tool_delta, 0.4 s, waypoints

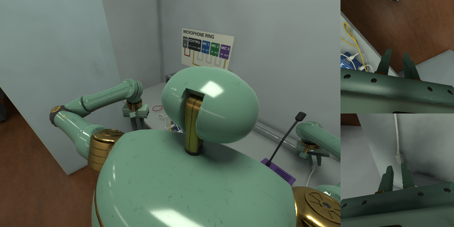R 696 658 458, 46 87 -17, -66 47 59, 19. L -166 509 573, 0 100 0, -99 0 13, 27. Base. Camera 1507, -1 60 80, 100 2 0

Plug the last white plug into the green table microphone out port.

R505515525500500500500 L499501500 B500500500
